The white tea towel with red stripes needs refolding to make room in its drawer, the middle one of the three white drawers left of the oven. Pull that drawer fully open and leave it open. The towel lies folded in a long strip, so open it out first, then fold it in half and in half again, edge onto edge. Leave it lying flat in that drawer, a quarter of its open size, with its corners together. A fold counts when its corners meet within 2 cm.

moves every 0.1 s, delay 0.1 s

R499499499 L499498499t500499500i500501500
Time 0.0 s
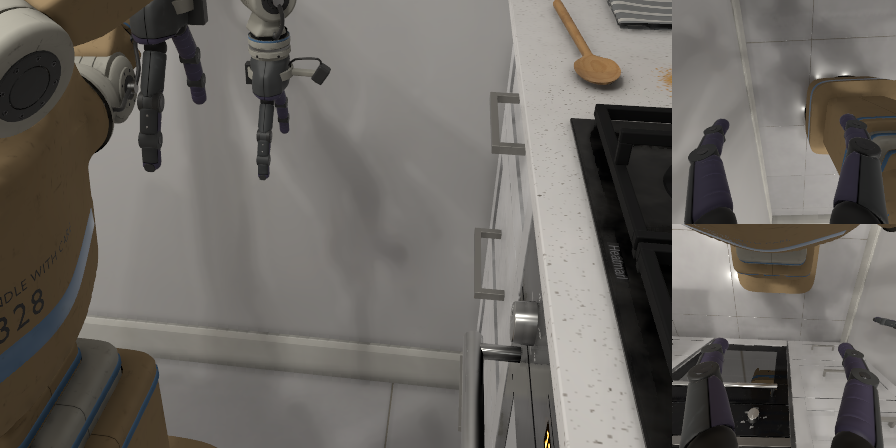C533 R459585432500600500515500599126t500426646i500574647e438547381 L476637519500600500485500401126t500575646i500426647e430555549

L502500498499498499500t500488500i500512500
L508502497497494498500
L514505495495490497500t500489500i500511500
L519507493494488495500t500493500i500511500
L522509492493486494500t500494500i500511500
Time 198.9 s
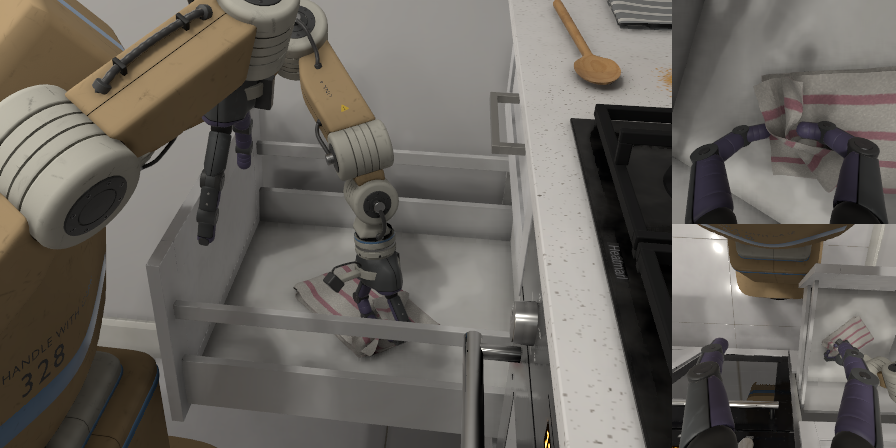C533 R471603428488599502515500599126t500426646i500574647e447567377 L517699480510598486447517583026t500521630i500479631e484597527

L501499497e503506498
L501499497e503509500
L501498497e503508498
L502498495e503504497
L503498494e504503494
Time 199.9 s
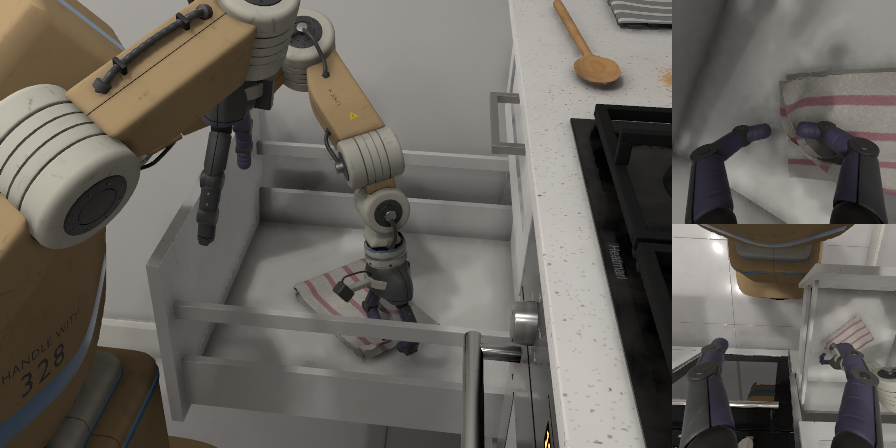C533 R471603428488599502515500599126t500426646i500574647e447567377 L521699475510599486447517583026t500521630i500479631e486600523

L504498493e504509494
L503498494e504511498
L502499496e504508498
Le502505498
L500498499
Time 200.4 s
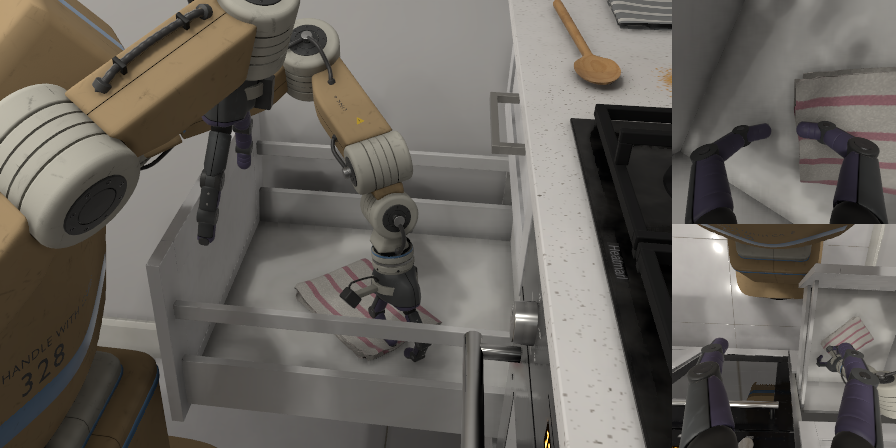C533 R471603428488599502515500599126t500426646i500574647e447567377 L523699472510599486447517583026t500521630i500479631e488603521

hold
hold
L497494499
L494490498
L488488495499501503500
L482488492498502505500
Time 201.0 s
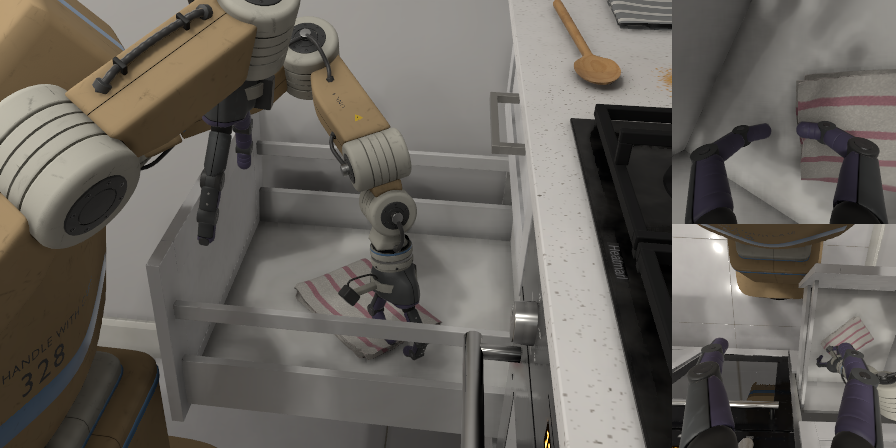C533 R471603428488599502515500599126t500426646i500574647e447567377 L522697471511598486447517583026t500521630i500479631e488602521

L480492491497502506500
L480497490497501506500
L487505492498501504500
L494510494
L499511497
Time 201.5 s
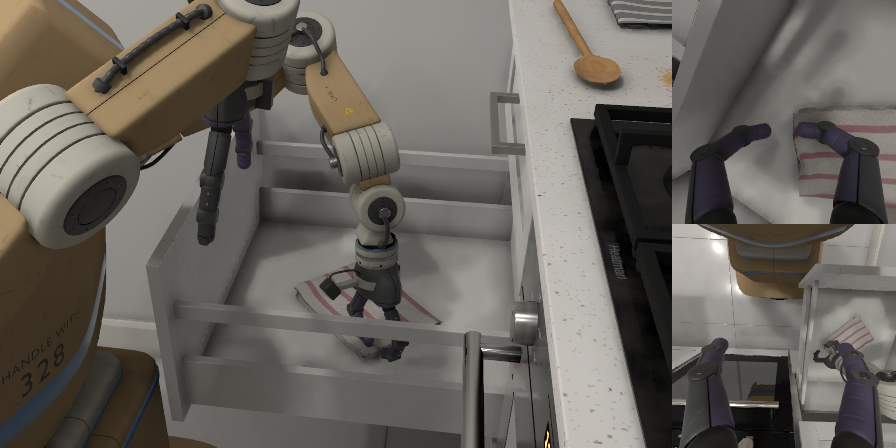C533 R471603428488599502515500599126t500426646i500574647e447567377 L513696467501598482448516584026t500521630i500479631e487601522

L500508498
L499505499
hold
L499500499
L500499499t500501500
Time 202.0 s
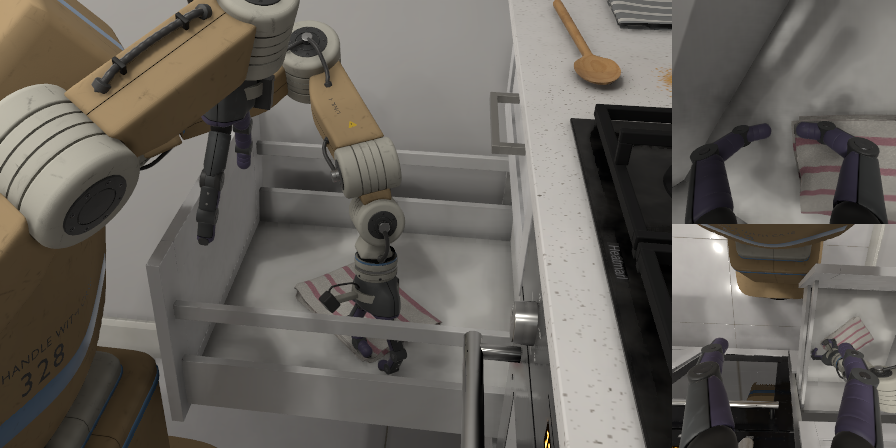C533 R471603428488599502515500599126t500426646i500574647e447567377 L513700466501598482448516584025t500521630i500479631e488603520

L500496500
L499491500t500501501
L498484501
L496479505e495493508
L490481515501500499500
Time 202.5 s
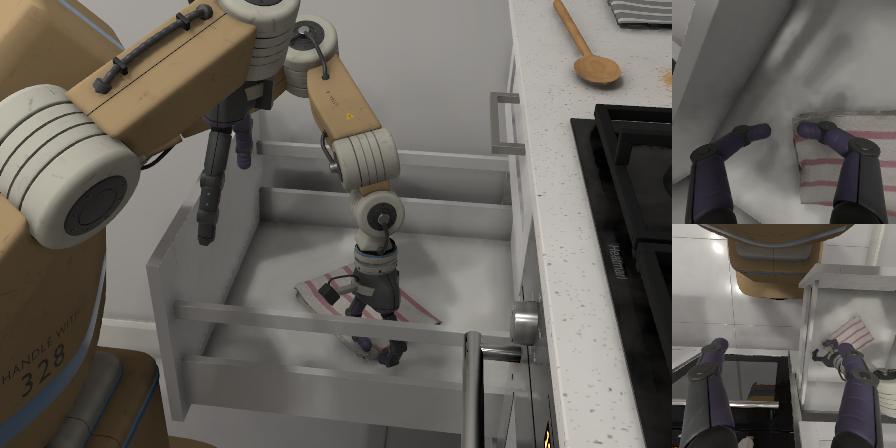C533 R471603428488599502515500599126t500426646i500574647e447567377 L513695466501598481448516584026t500522630i500479631e488601521

L483486525502500498500
L478492532502499498500
L475496535502499498500
L475498536502500498500
L475498535502500498500
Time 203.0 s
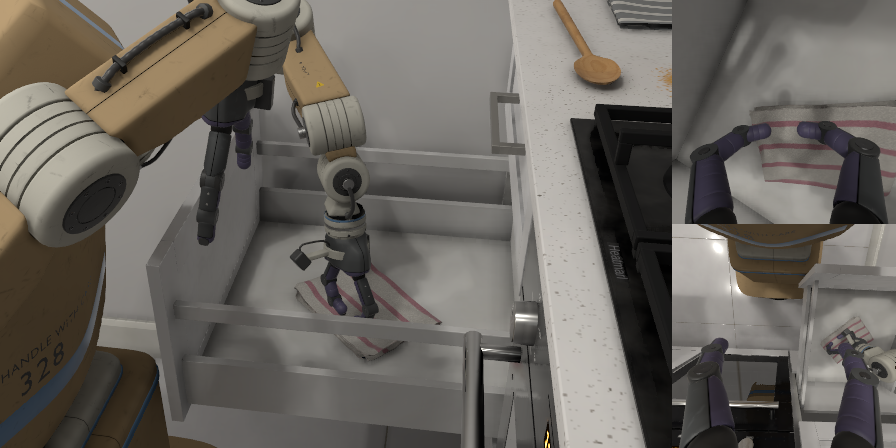C533 R471603428488599502515500599126t500426646i500574647e447567377 L503691482505599484448516584026t500522630i500479631e479598536

L475498536503500498500
L475499535503500498500e472513530
L479504529502500498500e475516525
L485509521
L490512514
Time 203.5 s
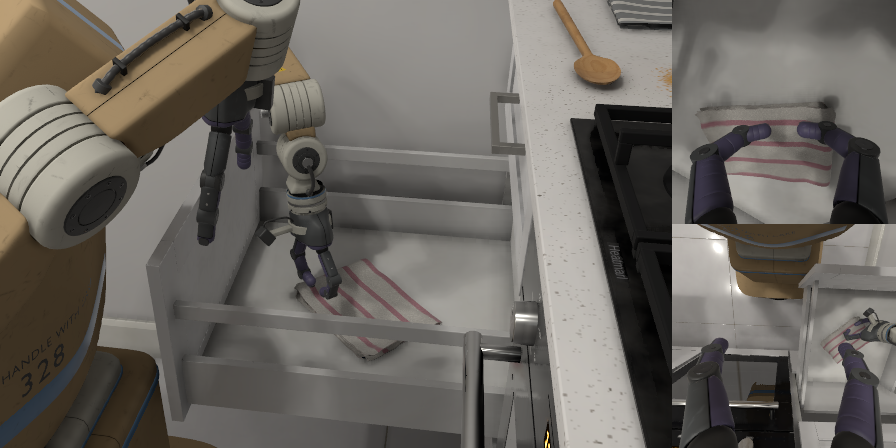C533 R471603428488599502515500599126t500426646i500574647e448567377 L491692500509599487449516584026t500522630i500479631e463603553

L494514508
L496512504
L498509502
L499505501
L499502500
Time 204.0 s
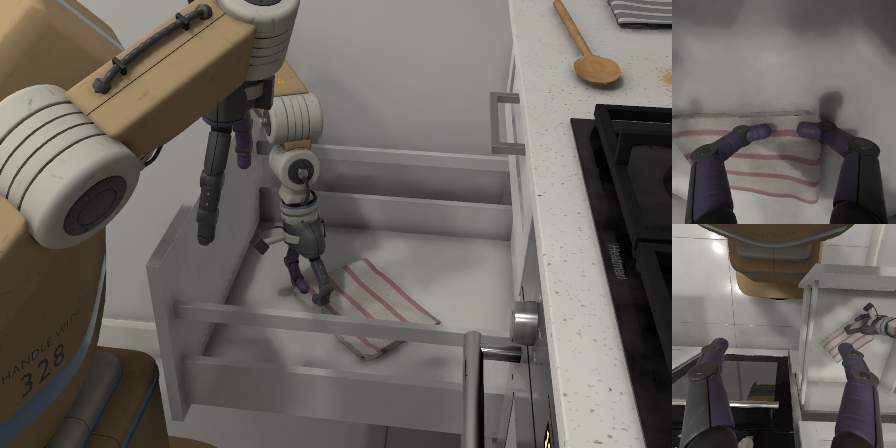C533 R471603428488599502515500599126t500426646i500574647e448567377 L489699503509599487448515584026t500521630i500479631e460608556

hold
hold
L499496500
L499491500
L500483499
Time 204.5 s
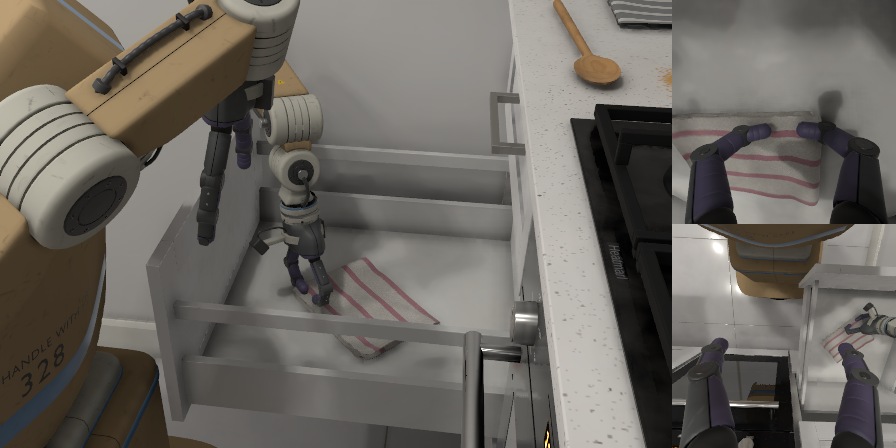C533 R471603428488599502515500599126t500426646i500574647e448567377 L488699504509599487449515584026t500521630i500479631e460608556

L500475499
L500466502501504502500
L500459505501509506500
L499456508501512508500e496473493
L496459510502512509500e496467491
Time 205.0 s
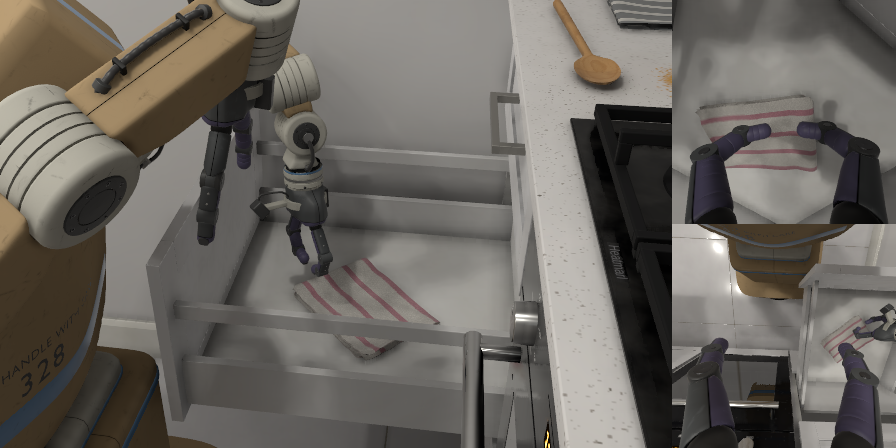C533 R471603428488599502515500599126t500426646i500574647e448567377 L489683505503599487455512589026t500522630i500479631e457602556

L491464514502513509500e494469491
L487469518501515510500e492472491
L484473521502515511500e493472489
L484476520502514510500e494470485
L484475520502515510500e495467481
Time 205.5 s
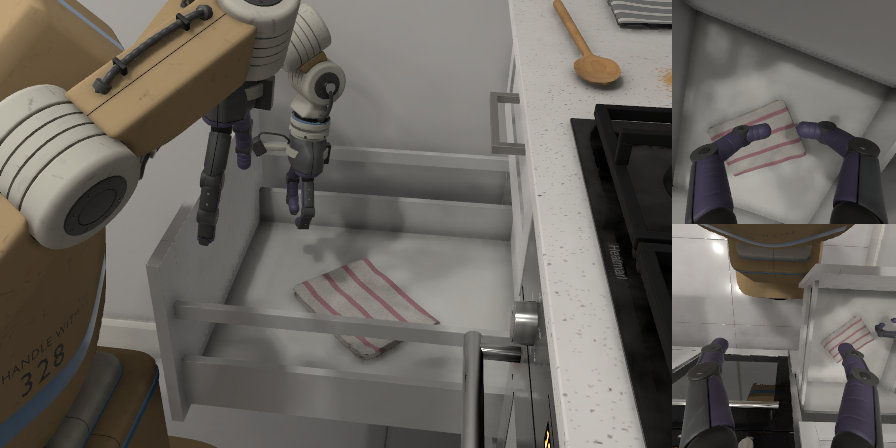C533 R471603428488599502515500599126t500426646i500574647e448567377 L482666514483598492478504597026t500522630i500479631e452587553

L484475520502515510500e497467477
L484476520502515510500e498467473
L483477520502515510500e498467468
L481478520502514510500e498471469
L479479518502512509500e496476473
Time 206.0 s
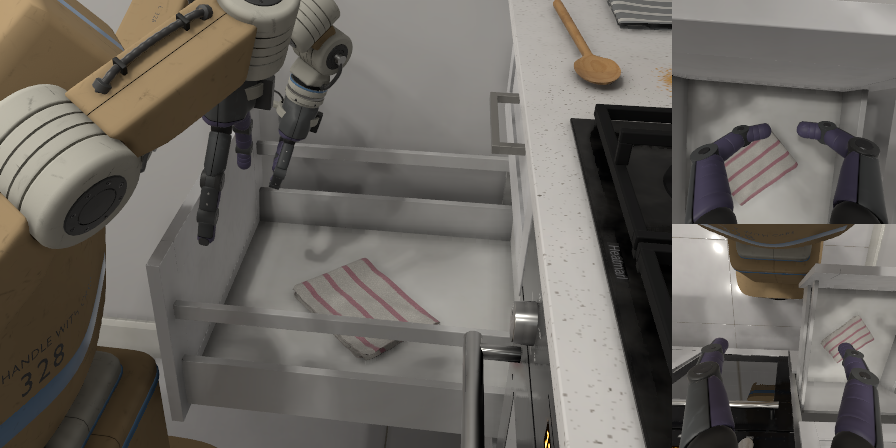C533 R471603428488599502515500599126t500426646i500574647e448567377 L473654526464593502505500600026t500522630i500479631e448569541

L478485512501508505500e491483483
L478492507501504502500e487491494
L482496503501501501500
L487497501
L493498500
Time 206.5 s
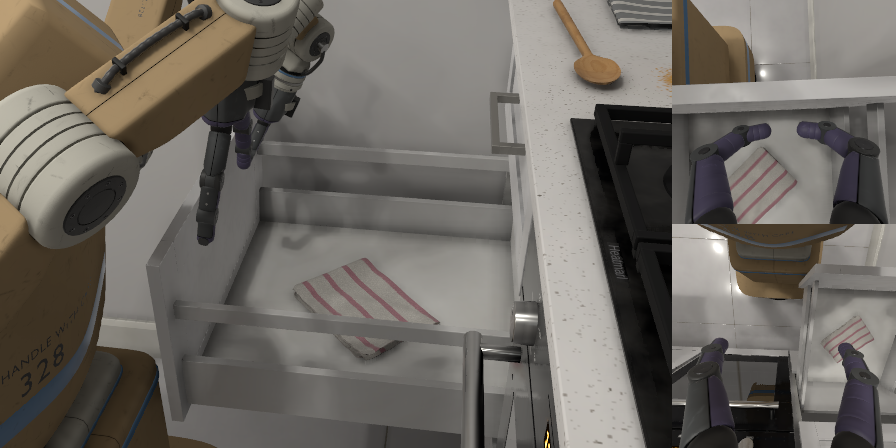C533 R471603428488599502515500599126t500426646i500574647e448567377 L463649531459591507515500599026t500522630i500479631e441562535

hold
hold
hold
L497498500
L495498500
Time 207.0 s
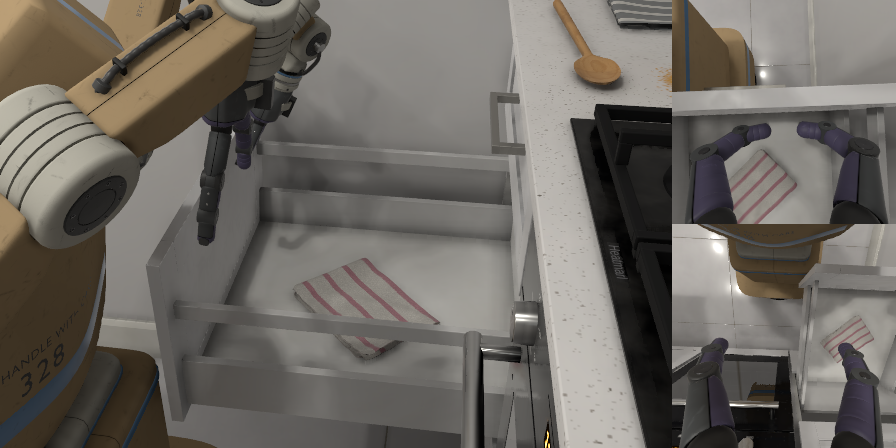C533 R471603428488599502515500599126t500426646i500574647e448567377 L462648531459591507515499599026t500522630i500479631e440562535

L494498500
L494499500
L494499500
L493498500
L493498500
